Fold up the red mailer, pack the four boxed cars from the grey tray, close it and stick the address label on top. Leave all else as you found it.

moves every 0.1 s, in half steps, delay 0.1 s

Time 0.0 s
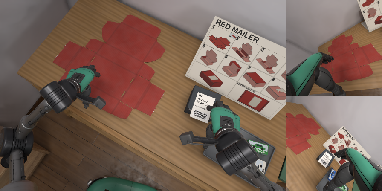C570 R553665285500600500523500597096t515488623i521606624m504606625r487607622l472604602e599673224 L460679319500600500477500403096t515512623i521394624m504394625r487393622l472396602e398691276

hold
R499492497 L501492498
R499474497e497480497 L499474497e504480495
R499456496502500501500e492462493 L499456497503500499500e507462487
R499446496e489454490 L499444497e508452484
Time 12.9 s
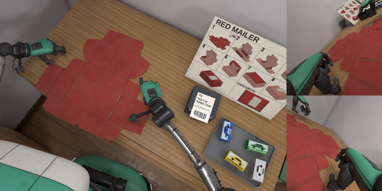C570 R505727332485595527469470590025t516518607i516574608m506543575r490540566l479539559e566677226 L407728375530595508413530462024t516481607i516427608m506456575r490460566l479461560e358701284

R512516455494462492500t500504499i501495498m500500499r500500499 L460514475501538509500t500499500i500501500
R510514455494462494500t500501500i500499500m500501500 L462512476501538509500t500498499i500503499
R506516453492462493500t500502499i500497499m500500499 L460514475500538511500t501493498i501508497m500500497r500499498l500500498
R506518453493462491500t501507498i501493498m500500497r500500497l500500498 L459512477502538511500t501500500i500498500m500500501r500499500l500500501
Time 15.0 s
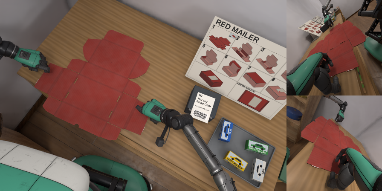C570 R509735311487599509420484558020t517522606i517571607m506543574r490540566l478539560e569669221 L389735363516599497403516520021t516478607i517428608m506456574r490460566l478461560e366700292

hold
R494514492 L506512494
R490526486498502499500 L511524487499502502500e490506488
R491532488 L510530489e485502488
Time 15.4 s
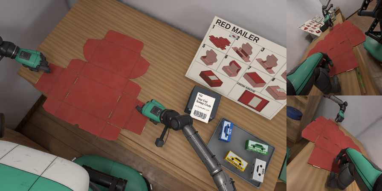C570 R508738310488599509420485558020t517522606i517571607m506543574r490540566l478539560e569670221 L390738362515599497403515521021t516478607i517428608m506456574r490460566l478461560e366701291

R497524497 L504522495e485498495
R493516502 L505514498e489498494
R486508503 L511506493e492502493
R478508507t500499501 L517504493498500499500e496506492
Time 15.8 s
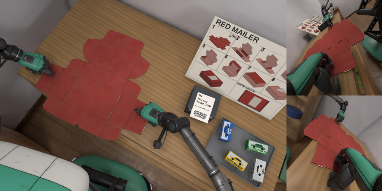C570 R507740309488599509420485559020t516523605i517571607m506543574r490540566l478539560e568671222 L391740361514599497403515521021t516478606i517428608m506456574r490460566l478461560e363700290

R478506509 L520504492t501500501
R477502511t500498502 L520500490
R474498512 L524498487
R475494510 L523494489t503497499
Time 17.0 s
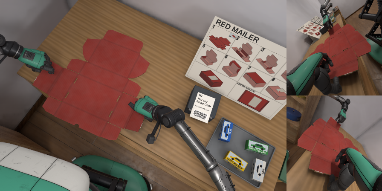C570 R500728313489599509420486558022t516521605i517571607m506543574r490540566l478539560e568669226 L398727358514599497403514521017t518475603i517428608m506456574r490460566l478461560e358697289

R465492515t504508497 L529500489
R475502510 L517506493t501499502
R490508505t503501502 L507508498t500501503
R510510495t501499504 L490508505t499503504
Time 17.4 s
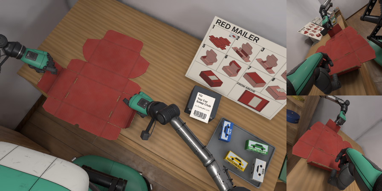C570 R496725315488599509420485559014t519529600i517571607m506543574r490540566l478539560e568669229 L401725357514599497403515521015t519472601i517428608m506456574r490460566l478461560e358698288

R528508487t501497505 L474506512t499504505
R546502478t500495506 L457502521t499504505e481474512
R557490476t499494505i499502500 L449490530499500497500t498506504i500498500e479462522
R557458491t497490503i499507501 L462462552500500489500t498510503i499493501
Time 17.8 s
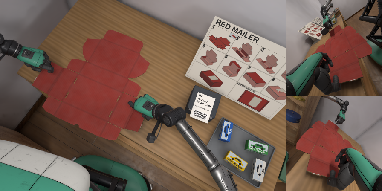C570 R504725311488599509420485559019t519524606i517572607m506543574r490540566l478539560e570666222 L394725361515599496403516521020t517477607i517428608m506456574r490460566l478461560e355694291

R538438513t496486509i498512509 L488442568497498480500t499503500i500499500
R493456544497500497500t497485514i498516517 L523440566496496471500t499505500i499495501
R450492567496500494500t499482515i500517515 L548456549494494468500t499508508i499492509
R423516579494500494500t503481509i501513508e465526609 L570474529495490466500t499512514i499485517
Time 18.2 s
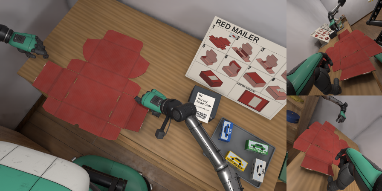C570 R505718318489599508420487559047t515506621i514591624m506543574r490540566l478539560e569666228 L397714372533594493407533518031t516485610i515420611m506456574r490460566l478461560e363687302

R417520578496500494500t501484502i501514500e456522610 L579482516496488464500t500517515i500487515
R419518577496500492500e450518605 L585486505496488464500t500518509i500485507
R422516574496500492500t498494498e442516598 L585484505496488464500t502516502i500489500
R423516579498500493500e434510595 L570488506496490471500t500509499i500490498
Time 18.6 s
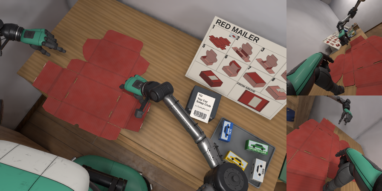C570 R489722334494600503420493559069t516490623i515605624m506543574r490540566l478539560e559670250 L415710375555583494417555509064t516507624i515399625m506456574r490460566l478461560e370692302

R424516581498500493500t499498500 L550494503497492478500t499506498
R420520580498500493500 L525498501498496487500
R420516575498502495500
R433516563498502495500
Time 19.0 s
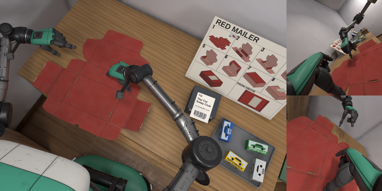C570 R474725350498600500419498559072t515488623i515605624m506543574r490540566l478539560e542672268 L422709375564577494423564506072t515512623i515395624m506456574r490460566l478461560e374695301

R453514547499500496500
R475510527501500496500 L501500498
hold
hold
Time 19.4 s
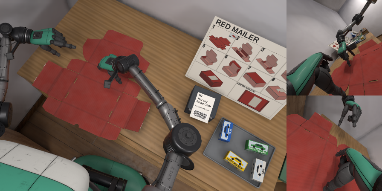C570 R467727356500600499419501559071t515488623i515605624m506544574r490540566l478539560e533672274 L422709375564577494423564506072t515513623i515395624m506456574r490460566l478461560e374695301

hold
hold
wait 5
Ri501501500m500500503
Ri503501500m499503518
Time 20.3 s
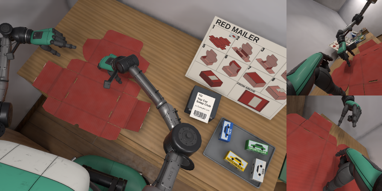C570 R467727356500600500420500559072t515488623i515605624m506543574r490540566l478539560e533672274 L422709375564577494423564506072t515513623i515395624m506456574r490460566l478461560e374695301

Ri506500500m499519539
Ri507500501m500551546
Rm501554532
Rm501537511
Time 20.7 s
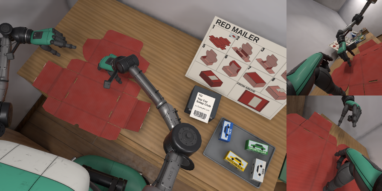C570 R467727356500600500420500559087t515488623i522605625m505576622r490540566l478539560e533672274 L422709375564577494423564506072t515513623i515395624m506456574r490460566l478461560e374695301

Rm501520500
hold
hold
hold
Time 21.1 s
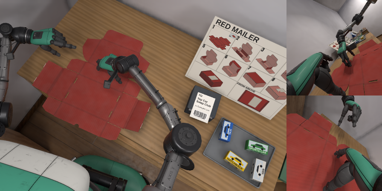C570 R467727356500600500420500559096t515488623i523606624m506606626r490540566l478539560e533672274 L422709375564577494423564506072t515513623i515395624m506456574r490460566l478461560e374695301

hold
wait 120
R504522499500498500500 L508502477501494498500
R506546500 L518504451501490498500
R505556498502498501500e493522495 L526506420501484496500
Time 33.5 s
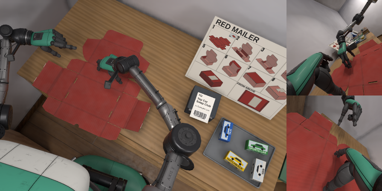C570 R468732356500600500419500559096t515488623i523606624m506606625r490540566l478539560e532674273 L423710371564577497423564503072t515513623i515395624m506456574r490460566l478461560e372700295

R501548496e495516496 L533502401500480494500
R503534499 L535504391500478494500
R503532497498500499500 L534504393498480493500
R503530499 L526506399499482491500
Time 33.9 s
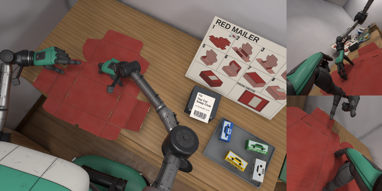C570 R468736356498600503419497558096t514488623i523606624m506606624r490540566l478539560e532676273 L430710351566575507426567493072t515513623i515395624m506456574r490460566l478461560e368714271

Rt501500500 L516510402499482491500
L500514404500488494500
R505530498 L486520408500494494500
Rt501502501m499503502 L474522408500500494500
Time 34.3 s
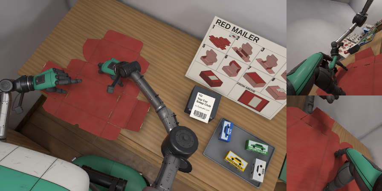C570 R468736357498600503419497558096t515486622i523606624m507605624r490540566l478539560e532676273 L431712330569571514430570486072t515513623i515395624m506456574r490460566l478461560e368717245

L468526406500502494500
Rt501503501 L463526406500502494500e482466391
L463528413499502491500t500491502i500503501e468452399
Rm499504501 L472530435500502489500t500489502i500508502e468454425
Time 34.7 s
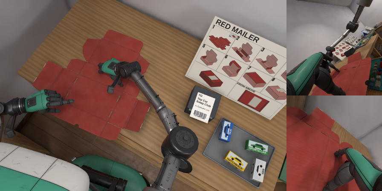C570 R468736357498600503419496558096t515487623i523606624m507605625r490540566l478539560e532676272 L424717311572568515433573487070t515511623i515395624m506456574r490460566l478461560e366711223

L484538456501502485500t500490501i500511501e480466450
Rt501502501 L491554461503502480500t500494500i500506500e486474463
Rm498504501 L497568461504502476500t500496500i500504500e491480471
L515566486504500478500t500494501i500504501l501500499e506504500
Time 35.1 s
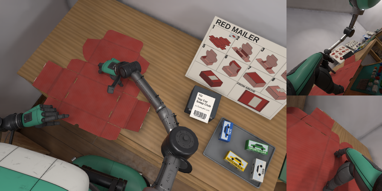C570 R468736357498600503419496558096t515487623i523606624m507605625r490540566l478539560e532676272 L422726301580558516443582489054t515500624i515405625m506456574r490460566l478461560e363705214

Rm498505501 L537554522502500482500t500499500i500503500
L545532541
L538512541
L523486530i500499500
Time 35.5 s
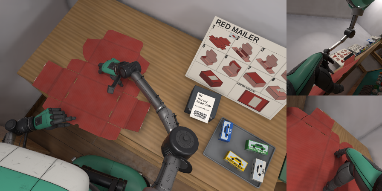C570 R468736356498600503419496558096t515487623i523606624m507605625r490540566l478539560e532676272 L429733306585550517451586490051t515499624i515408625m506456574r490460566l479461559e367711220

Rt501503501m498506501 L511464517
L504442512500500506500
L507428511499500510500
Rm498506500 L511420517498500512500t498498501
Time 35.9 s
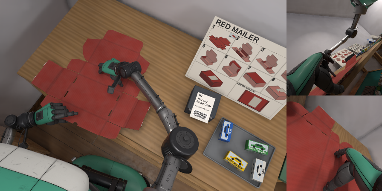C570 R468736356498600503419496558096t515488623i523606624m506606626r490540566l478539560e532676272 L431723308583554516447584490053t516500624i515408625m506456574r490460566l479461559e364710221

L513420522496500511500e462490524
L517420529496500511500t498497501
Rt502502501 L519422535496500511500
L519424541499500510500t499496500
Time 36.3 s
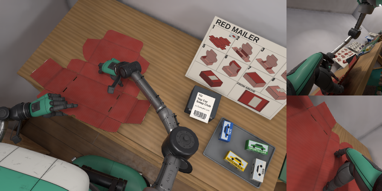C570 R468736356498600503419496558096t515488623i523606624m506606626r490540566l478539560e532676272 L435705313577562515439578488052t514500625i515408625m506456574r490460566l479461559e356708228

L522430546499500510500
Rm498507499 L523434553498500512500
L526440558498500512500
L523454553499498510500
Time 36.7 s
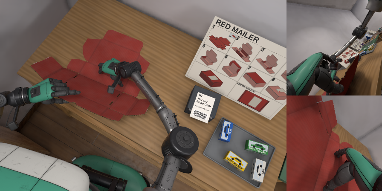C570 R468736356498600503419497558096t515488623i523606624m506608625r490540566l478539560e532676273 L439693321572568514434574487051t515498625i515408625m506456574r490460566l479461559e350707247

L517470542498498506500
Rm498504500 L510484525
hold
Rm499503501 L500502506500500500500t499499500
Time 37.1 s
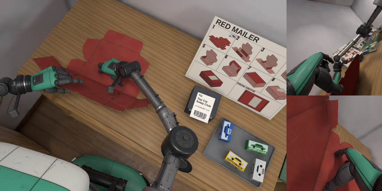C570 R468736357498600502419497558096t515487623i523606624m506609624r490540566l478539560e532676273 L441689326570570514432572486051t515498625i515408625m506456574r490460566l479461559e348705256

Rt501503501m499502501
hold
L501502504t499499499
Rm499501501 Lt499500499
L501504509
Rt501504501m499500501
hold
Lt498499501
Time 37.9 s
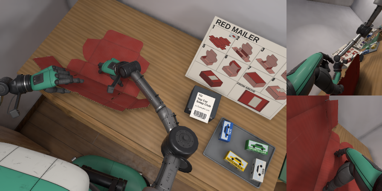C570 R468736357498600503419497558096t515487623i523606624m506608625r490540566l478539560e532676273 L441689327570570514432572486051t516499624i515408625m506456574r490460566l479461559e348706256

Rm499499502
hold
Rm500498502 Lt498499500
Rt501505502
hold
Rt501506502m500497502
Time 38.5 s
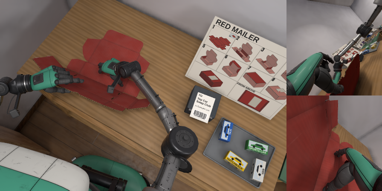C570 R468736357498600503419497558096t515487623i523606624m506608625r490540566l478539560e532676273 L441689327570570514432572486052t515499624i515408625m506456574r490460566l479461559e348706256

L501504504
L493516491501500498500t498498500
L486532474501500496500
Rm499496502 L477554458501500492500
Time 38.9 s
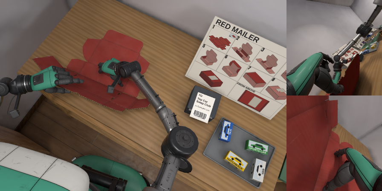C570 R468736357498600503419497558096t515487623i523606624m507608625r490540566l478539560e532676273 L440691325571569514432572486051t515499624i515408625m506456574r490460566l479461559e349707250

L473570450501500490500
L472582448501500490500
L474588453501502490500t499500500e532498405
Rm499495501 L480596461500502489500e533496425
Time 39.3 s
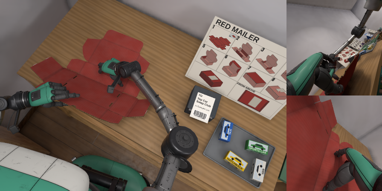C570 R468736357498600503419497558096t515487623i523606624m506608625r490540566l478539560e532676273 L435704314575564516437577487051t514498624i515408625m506456574r490460566l479461559e355708229

L482596466500500489500e534498440
Rt501506502m499494502 L479566457499498496500t501501500
Rt501507502 L475528446499494502500
L482504462
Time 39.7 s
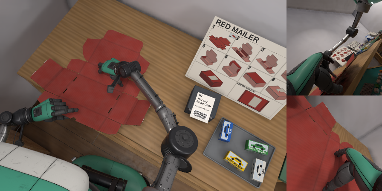C570 R468736357498600503419497558096t515487623i523606624m506607625r490540566l478539560e532676273 L430719304578560518442580487051t514498624i515408625m506456574r490460566l479461559e360705215

Rm500494502
Rt501507502
Rm500493502
hold
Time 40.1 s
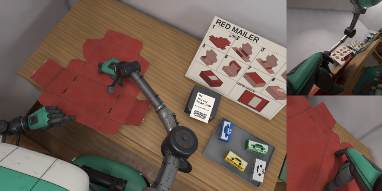C570 R468736357498600503419497558096t515487623i523606624m506608625r490540566l478539560e532676273 L429719302578560518441580486051t514499624i515408625m506456574r490460566l479461559e360703213

Rt501508502m500493502
hold
Rm500492503
Rt501509502
hold
Rt500507501
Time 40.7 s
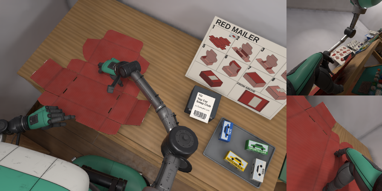C570 R468736357498600503419497558096t515487622i523606624m507608625r490540566l478539560e532676273 L429719302578560518441580486051t514499624i515408625m506456574r490460566l479461559e360703213

Rt500506501m499491502
hold
Rt500505501m499490502
Rm499489502
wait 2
Rt500506501
Rm500489503
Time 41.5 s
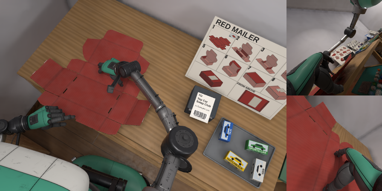C570 R468736357498600503419497558096t515487622i523606624m506608625r490540566l478539560e532676273 L429719301578560518441580486051t514499624i515408625m506456574r490460566l479461559e360703213

hold
Rm500488503
hold
hold
hold
Rm500487502
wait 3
Rt499507502m500487503
hold
Rm500486503
Rt499507501
hold
hold
Rt499507502
hold
hold
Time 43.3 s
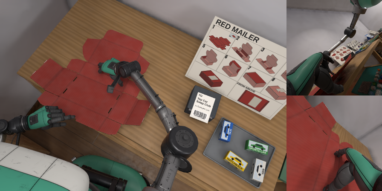C570 R467736357498600503419496558096t515486622i523606624m506606625r490540566l478539560e532676273 L429719302578560518441580486051t514499624i515408625m506456574r490460566l479461559e360703213

hold
hold
Rt499506501
Rt499506501
hold
hold
Rt499506501m500486502
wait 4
Rm500485502
hold
L501498503
L497482501501506496500
L496462501501512492500
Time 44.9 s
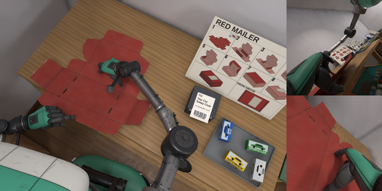C570 R468736357498600503419497558096t515486622i523606624m506607625r490540566l478539560e532676273 L429719301578560518441580486051t514499624i515408625m506456574r490460566l479461559e360703213

L499430515501514492500
L506410532499510496500
L522430563e472520585
L535470587t501498500i500502500e483528602
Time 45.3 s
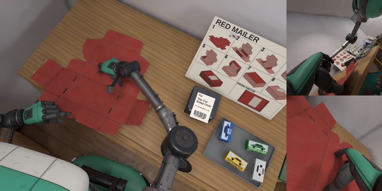C570 R468736357498600503419497558096t515486622i523606624m506607625r490540566l478539560e532676273 L429704305581557512444582492051t514499624i515408625m506456574r490460566l479461559e355706224

L529512578499488502500t501492500i500508500e500522564
Rt500506501 L513536552499474504500t500488500i500512500
Rm500485503 L504548531498466506500t500488500i500512500
L503550527498466506500t500489500i500512500
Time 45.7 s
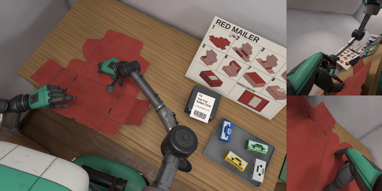C570 R468736357498600503419497558096t515486622i523606624m506606625r490540566l478539560e532676273 L434706318579558519444581485038t515490624i515417625m506456574r490460566l479461559e357709229

L506558530498468506500t500490500i500512500
L507568528498470506500t500491500i500512500
L503572520499478504500t500491500i500505500
R506530496 L500568511499488504500t500492500i500506500
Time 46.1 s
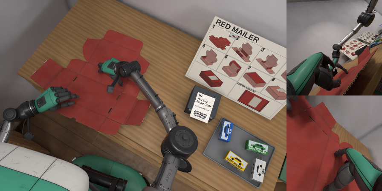C570 R468736357498600503419497558096t515487622i523606624m506607625r490540566l478539560e532676273 L435718323571561535445579473019t515478624i515431626m506456574r490460566l479461559e364711223

R504520495 L502562507t501493499i501510498m500500499r500500499
R504508495 L504554506t502480494i504525492m500500497r500500497l500500498
R503488497t500504501m500484502 L504546506500500500500t503469486i506533484l500500497
R506468496t500508504i500494502m500490501 L503538503t502477491i503521490m500500497r500500497
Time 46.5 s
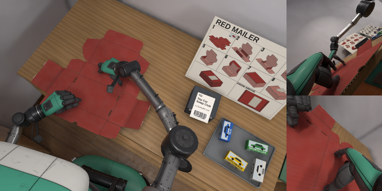C570 R467735357498600502419497558096t515491622i523606624m506603626r490540566l478539560e532676273 L435730324569562537445578470000t516462621i518449621m506456572r490460564l479461558e368712222

R521462495498510506500t500514502i500488501m500498498 L502528501t499512504i497485505m500500503r500500502l500500502e500502506
R541470493498524516500t500516501i500485501m500499498 L500520500t499512504r500500502l500500502e489498507
R556484492498532523500t500509499m500492498 L500512500e490496505
R557486495498532525500t500507499i500490500m500488500 Lt499511503r500500501l500500501e497498501
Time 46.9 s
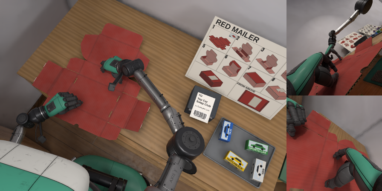C570 R473729355492600501426493566072t515506625i523592626m506594625r490540566l478539560e540675268 L435735325570561537446579471000t516461622i516438625m506456574r490460565l479461559e367713223

R555488494498530525500t500509500i500489500m500488500 Lt499513503
R554490496498532525500t500512500i500489500m500488500 Lt500515504
R554490496498532523500t500511500i500489500m500488500 Lt500518504
R555486494500532523500t500509500i500488500m500488500 Lt500520504
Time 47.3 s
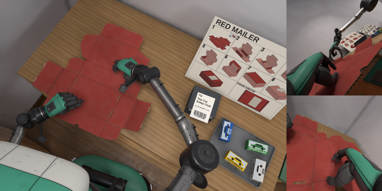C570 R484727354476597504444483581047t515517625i523579626m506578625r490540566l478539560e549677259 L435735325570562537446579471000t515461622i515436626m506456575r490460566l478461559e367712223

R556486492500532523500t500509500i500488500m500488500 Lt499521504
R556486492498532525500t500509500i500487500m500488500e538498452 Lt499523504
R554488492498530525500t500510500i500488500m500489500e533496455 Lt499524504
R554488492498530525500t500510500i500494500m500495500 Lt500526503
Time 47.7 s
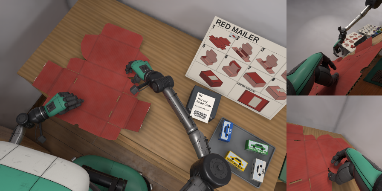C570 R496723353460591511470475592017t515529625i523562626m506561626r490540566l478539560e557677249 L435734325570561537446579471001t515463623i515436626m506456575r490460566l478461559e367713223

R551488493500532523500t500504500i500495500m500496500 Lt500527503
R551488495500532523500t500502500m500499500 Lt500528503
R549488494500532523500t501512496i499492497m500492497r500500499l501500499 Lt500529503
R549488494498532525500t500502500i500499500m500499500r500501500l501500500 Lt500530503
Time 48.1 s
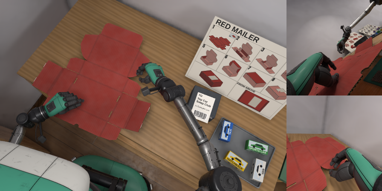C570 R504720352450584520492472596008t515534625i523557626m506558625r490540566l478539560e561677240 L436734325570561537446579471003t515464623i515436626m506456575r490460566l478461559e367712224

R543500498498530525500i500501500r500501500 Lt500531503
R538520507498530523500r500500501 Lt500532503
R530542523500532523500
R523560536500532523500 Lt500533502
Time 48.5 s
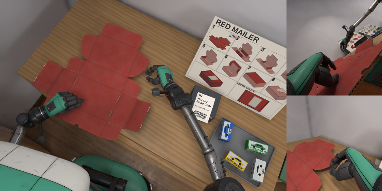C570 R513721352442575531518474595005t515537624i523557625m506557625r490540566l479539560e562680235 L436734325570561537446579471004t515465623i515436626m506456575r490460566l478461559e367712224

R510568542499528521500 Lt500533502
R500566542498524516500 Lt500534502
R481548536
R468526531501506503500 Lt500535502
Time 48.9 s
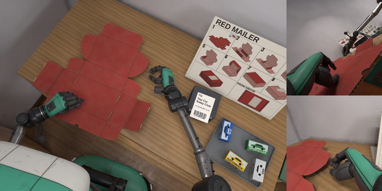C570 R514734360439567542538479590006t515536625i523557625m506557625r490540567l479539560e553691238 L436734325570561537446579471004t515466623i515436626m506456575r490460566l478461559e367712224

R458508529
R457504525500502500500 Lt500536501
R471500517
R482500508i501500500
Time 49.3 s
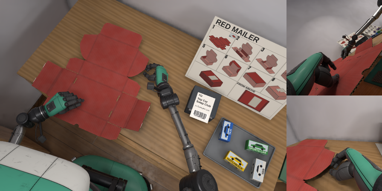C570 R507735365439567543540479589006t515536625i523557625m506557625r490540567l479539560e547696242 L436734325570561537446579471006t515467623i515436626m506456575r490460566l478461559e367712224

Lt501535502
hold
Lt501536502
hold
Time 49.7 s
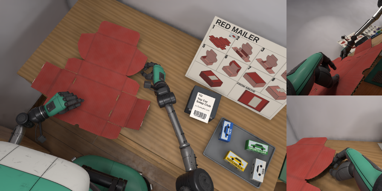C570 R506735366439567543540479589006t515536625i524557625m506557625r490540567l479539560e546697242 L436733325570561537446579471006t515468623i515436626m506456575r490460566l478461559e367712224

hold
R499502504 Lt501536501
hold
Lt501537501
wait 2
Rm500501500
Ri499501500e487516495 Lt501538501
Re472532490
Re460542488
